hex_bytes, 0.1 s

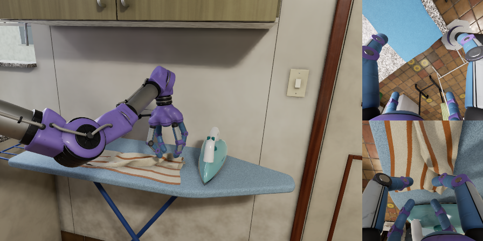R -32 390 865, 13 99 -7, 82 -6 57, 66, tips 0 -43 179, 42 0 179, 0 42 179, -42 0 179. L -1113 146 858, 0 100 0, 99 0 -13, 195, tips 0 110 179, 110 0 179, 0 -110 179, -110 0 179. Camera 1345, 1 30 96, 100 -3 0

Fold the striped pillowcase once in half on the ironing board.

7F17E283C8B67E6880B2D8008008007EA8007FE8007EF7FE8108007FE801801800800800800000800800800800800800800800800800800800
